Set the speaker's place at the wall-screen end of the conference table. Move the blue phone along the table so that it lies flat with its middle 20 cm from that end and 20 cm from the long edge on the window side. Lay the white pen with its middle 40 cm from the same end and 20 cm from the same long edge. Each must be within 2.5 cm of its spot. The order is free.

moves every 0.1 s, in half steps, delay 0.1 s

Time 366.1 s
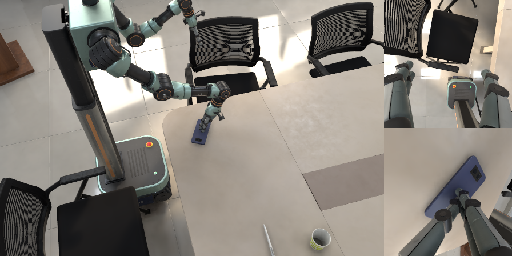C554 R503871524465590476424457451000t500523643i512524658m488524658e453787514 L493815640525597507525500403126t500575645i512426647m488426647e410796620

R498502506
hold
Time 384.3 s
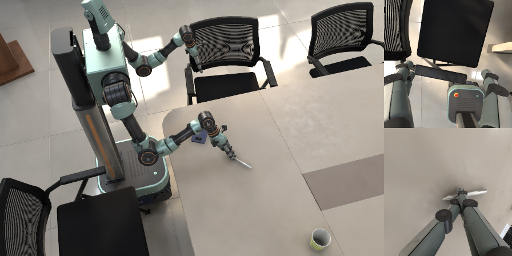C554 R529874482546586476576448460000t500523642i512525658m488523657e433850470 L493865640525597507525500403126t500575645i512426647m488426647e413851621

R495498567503468503500t500516489
R496498566503468503500t500514490
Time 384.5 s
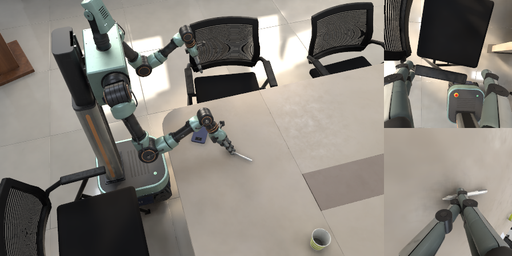C554 R528874490547586481580449468000t500523642i512525658m488523657e432852475 L493865640525597507525500403126t500575645i512426647m488426647e413851621

R497498568501468503500
R497498566501470503500
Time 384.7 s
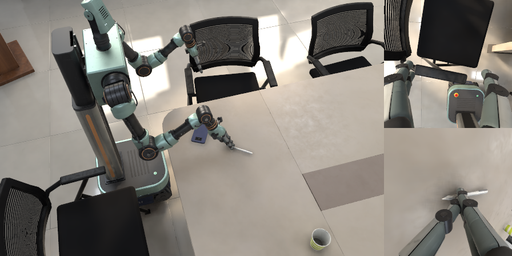C554 R528873497548587487584450477000t500523642i512525658m488523657e431853479 L493865640525597507525500403126t500575645i512426647m488426647e413851621

R499498567501470503500t500516489i500489499
R498498569501468503500t500514490
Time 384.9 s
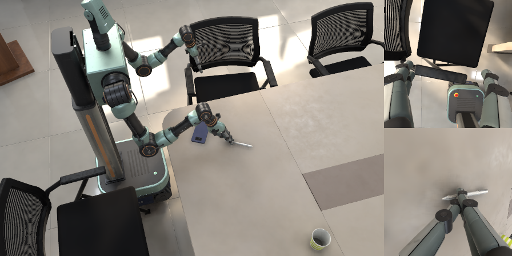C554 R528873506548587494587451489000t500523642i512525658m488523657e431855487 L493865640525597507525500403126t500575645i512426647m488426647e413851621

R498498569501468503500
R501498564501470503500i500490499
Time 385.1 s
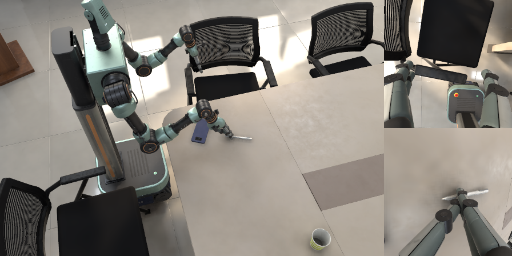C554 R528873513548588500588452499000t500523642i512524658m488523657e431855493 L493865640525597507525500403126t500575645i512426647m488426647e413851621

R502498560501472503500t500516489
R505498554499474502500t500514490
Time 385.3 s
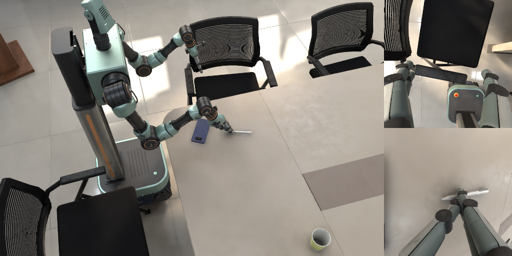C554 R529873519547588505588453508000t500523642i512525658m488523657e432855498 L493865640525597507525500403126t500575645i512426647m488426647e413851621

R505498544499478502500
R504500532500484500500
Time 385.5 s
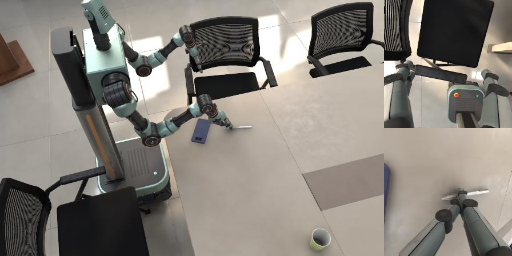C554 R529873525546588508587453515000t500523642i512524658m488523657e433855502 L493865640525597507525500403126t500575645i512426647m488426647e413851621

R500500520502490501500t500516489
R499500513502494501500t500514490
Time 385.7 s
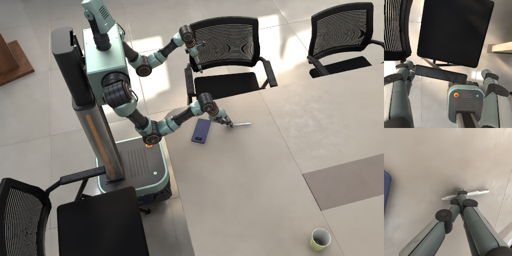C554 R530873527546588510586453519000t500523642i512525658m488523657e433855503 L493865640525597507525500403126t500575645i512426647m488426647e413851621

hold
hold
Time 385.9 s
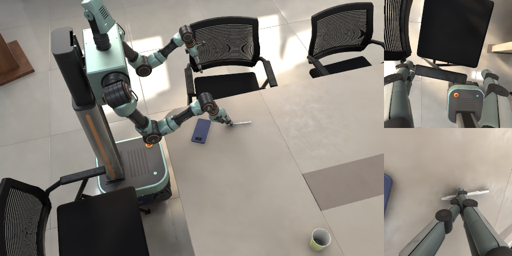C554 R530873528545588511586453520000t500523642i512524658m488523657e433855503 L493865640525597507525500403126t500575645i512426647m488426647e413851621

Rt500516489
Rt500514490
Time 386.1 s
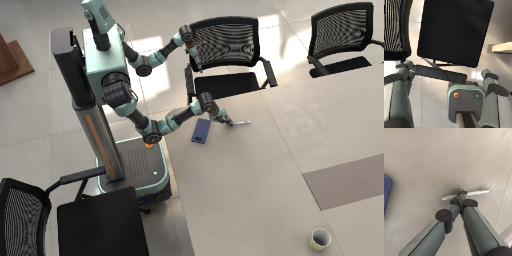C554 R530873528545588511586453520000t500523642i512524658m488523657e433855504 L493865640525597507525500403126t500575645i512426647m488426647e413851621

Rt500516489i500510500
hold
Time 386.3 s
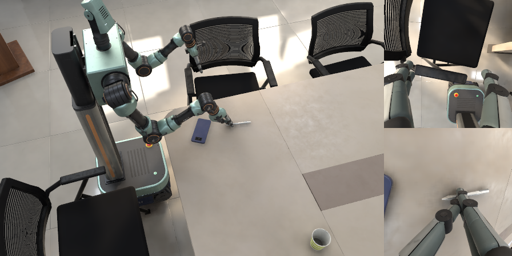C554 R530873528545588511586453520000t500523642i512525658m488523657e433855504 L493865640525597507525500403126t500575645i512426647m488426647e413851621

Ri500510500
Ri500510499
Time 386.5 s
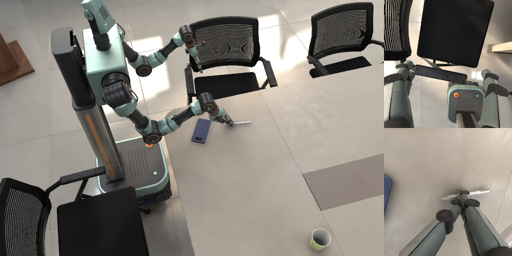C554 R529873528545589511586453520000t500525641i512531658m488524658e433855504 L493865640525597507525500403126t500575645i512426647m488426647e413851621

Ri500510499
Ri500510499
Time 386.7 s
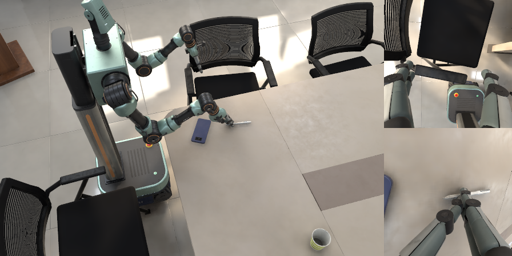C554 R530873528545589511586454520000t500525641i512533658m488524658e433855504 L493865640525597507525500403126t500575645i512426647m488426647e413851621

Ri500510499
Ri500510499
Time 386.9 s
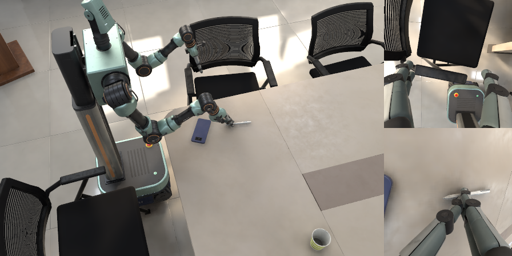C554 R530873528545589511586454520000t500526641i512534658m488524658e433855504 L493865640525597507525500403126t500575645i512426647m488426647e413851621

Ri500510499
Ri500510499
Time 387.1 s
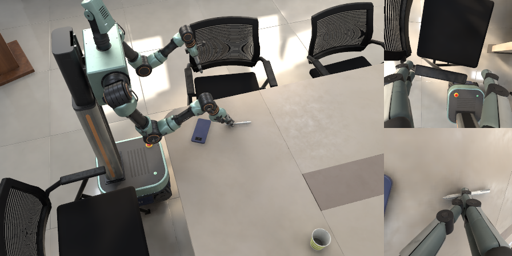C554 R530873528545589511586454520000t500526641i512535658m488524658e433855504 L493865640525597507525500403126t500575645i512426647m488426647e413851621

Ri500510499
Ri500510499
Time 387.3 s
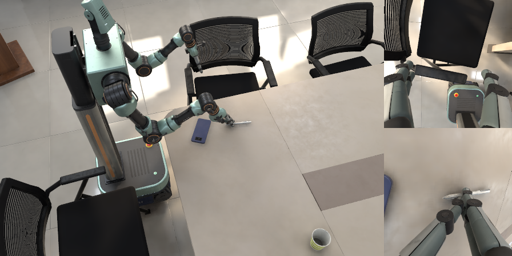C554 R530873528545589511586454520000t500526641i512538658m488525658e434855504 L493865640525597507525500403126t500575645i512426647m488426647e413851621

Ri500510499
Ri500510498
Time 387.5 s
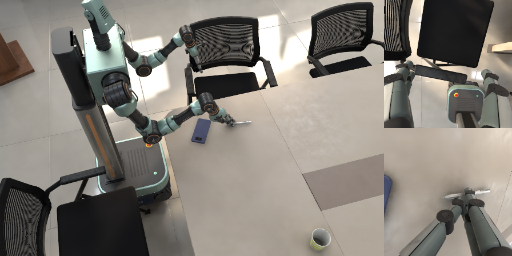C554 R530873528545589511586454520000t500526641i512544657m488525658e434855504 L493865640525597507525500403126t500575645i512426647m488426647e413851621

Ri500510498
R499498497i500510498
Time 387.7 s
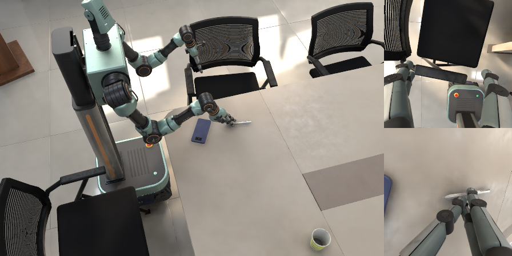C554 R530873528545589511586454520000t500526641i512547657m488525658e434855504 L493865640525597507525500403126t500575645i512426647m488426647e413851621

Ri500510498
Ri500510498
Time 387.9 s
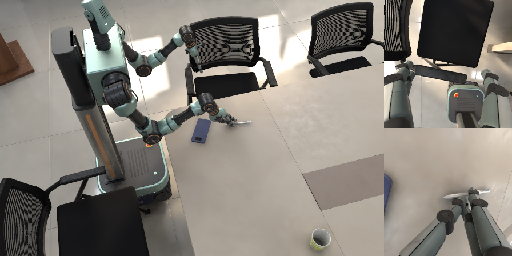C554 R530873527545589511586454520000t500526641i512551656m488525658e434855503 L493865640525597507525500403126t500575645i512426647m488426647e413851621

Ri500510497
Ri500510497
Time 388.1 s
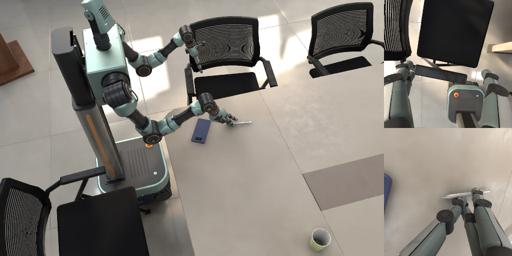C554 R530873527545589511586454520000t500526641i512556655m488525658e434855503 L493865640525597507525500403126t500575645i512426647m488426647e413851621

Ri500509496
R498490499i500509496
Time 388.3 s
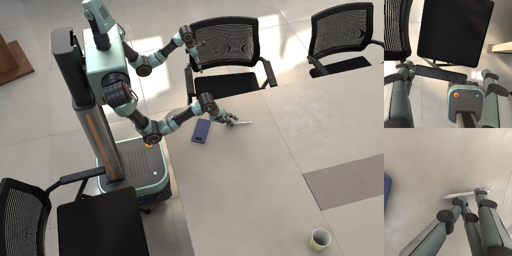C554 R530873527545589511586454520000t500526641i512562653m488525658e434855503 L493865640525597507525500403126t500575645i512426647m488426647e413851621

R496478498i500509496
R493456497500500496500i500509495
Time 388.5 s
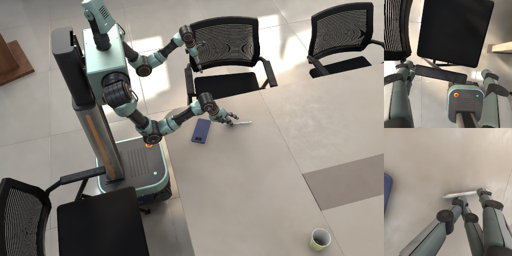C554 R530872527545589511586454520003t500526641i512566651m488525658e434855503 L493865640525597507525500403126t500575645i512426647m488426647e413851621

R485436495501500492500i500505497
R469422491505500485500i500501498
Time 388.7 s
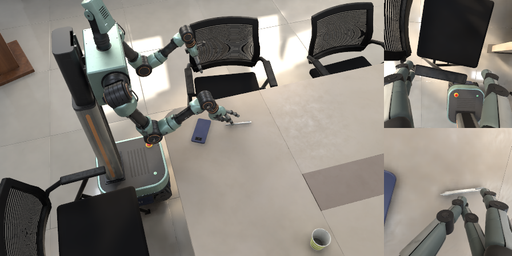C554 R529867527547588511585452520005t500526641i512571648m488525658e434854503 L493865640525597507525500403126t500575645i512426647m488426647e413851621

R453420488505500478500i500496500
R444426484506500476500i500495500
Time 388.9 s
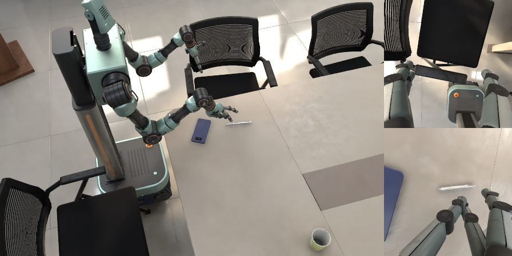C554 R524857526554583513581444518005t500526641i512570647m488525658e431855503 L493865640525597507525500403126t500575645i512426647m488426647e413851621

R445436485506500476500i500494500
R460454487505500483500i500493500
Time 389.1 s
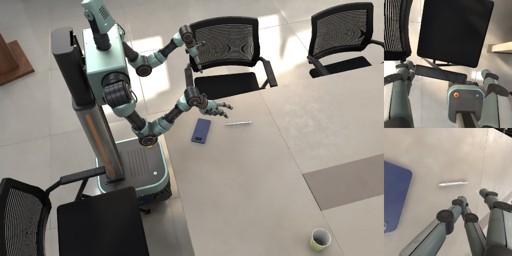C554 R519850524561578515576437517003t500526641i512566648m488525658e426857501 L493865640525597507525500403126t500575645i512426647m488426647e413851621

R473468493503500488500i500492500
R488482497i500492500
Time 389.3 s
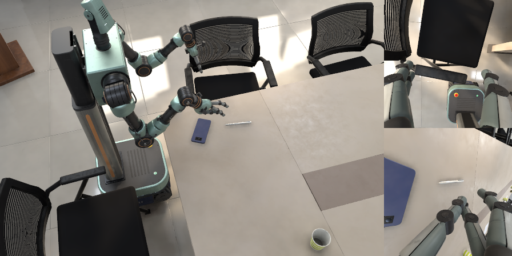C554 R516847523565575516573433516000t500526641i512562648m488525658e423858500 L493865640525597507525500403126t500575645i512426647m488426647e413851621

Ri500492500
Ri500492499
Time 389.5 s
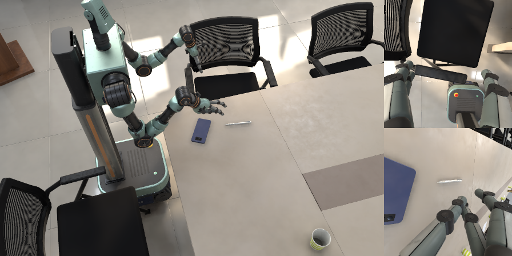C554 R515846523565574516573433516000t500526641i512557648m488525658e423858500 L493865640525597507525500403126t500575645i512426647m488426647e413851621

Ri500492499
Ri500495499
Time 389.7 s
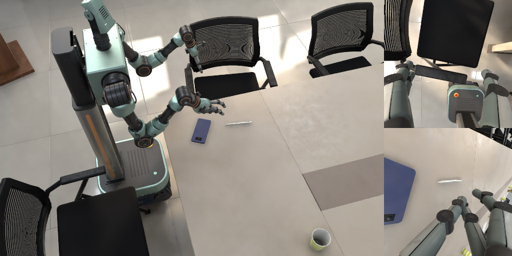C554 R515846523565574516573433516000t500526641i512553647m488525658e423858500 L493865640525597507525500403126t500575645i512426647m488426647e413851621

Rt500502498i500501500m500492499
R498498499t500473512i500509501m500512499
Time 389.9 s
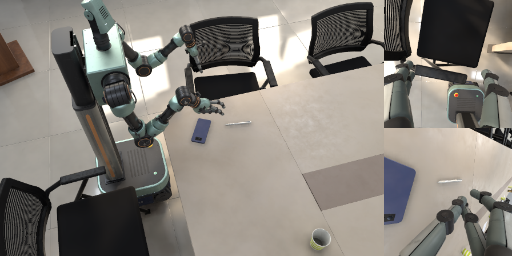C554 R515846523565574516573433516000t500525641i512550647m488525658e423858500 L493865640525597507525500403126t500575645i512426647m488426647e413851621

Rt500440515i500515501m500533495
Rt500411506i500517500m500546491
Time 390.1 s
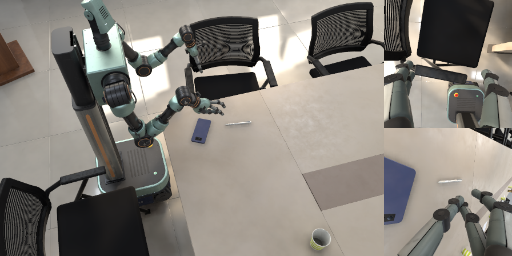C554 R515846523565575516573433516025t500504651i512558648m488533657e423858500 L493865640525597507525500403126t500575645i512426647m488426647e413851621

Rt500423495i500515499m500536492
Ri500510499m500524492
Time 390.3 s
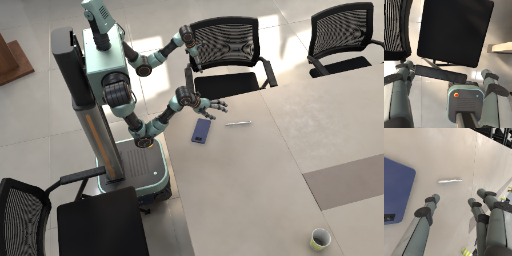C554 R515846523565575516573433516086t500459655i512566648m488557653e423858500 L493865640525597507525500403126t500575645i512426647m488426647e413851621

Rt500478492m500512495
hold
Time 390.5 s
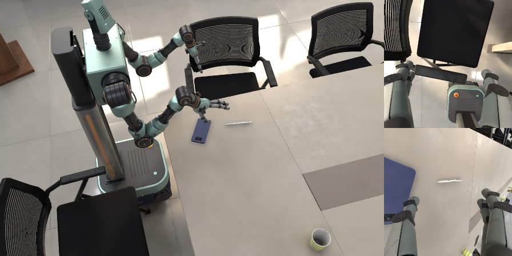C554 R515846523565574516573433516126t500428647i512574647m488571648e423858500 L493865640525597507525500403126t500575645i512426647m488426647e413851621

hold
hold
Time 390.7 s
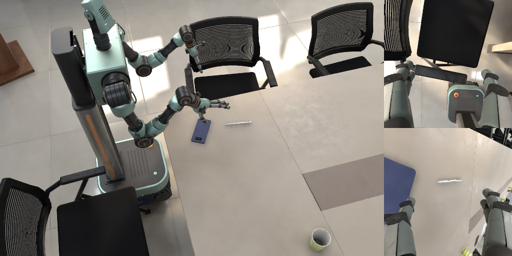C554 R515846523565575516573433516126t500426646i512574647m488573647e423858500 L493865640525597507525500403126t500575645i512426647m488426647e413851621

hold
hold
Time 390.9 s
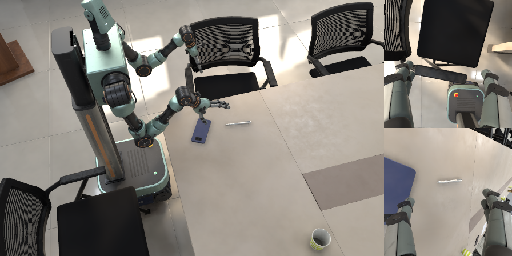C554 R515846523565575516573433516126t500425645i512574647m488574647e423858500 L493865640525597507525500403126t500575645i512426647m488426647e413851621

hold
hold
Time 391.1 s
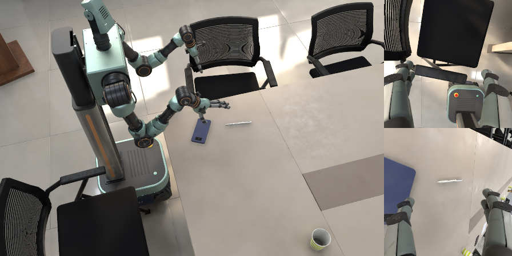C554 R515846523565575516573433516126t500425645i512574647m488574647e423858500 L493865640525597507525500403126t500575645i512426647m488426647e413851621

hold
hold
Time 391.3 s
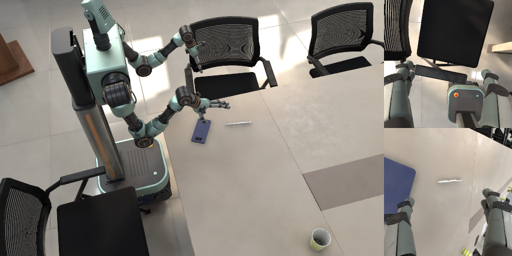C554 R515846523565575516573433516126t500425645i512574647m488574647e423858500 L493865640525597507525500403126t500575645i512426647m488426647e413851621

hold
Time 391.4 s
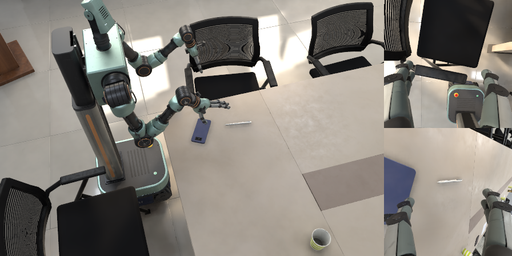C554 R515846523565575516573433516126t500425645i512574647m488574647e423858500 L493865640525597507525500403126t500575645i512426647m488426647e413851621

hold
hold
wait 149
done
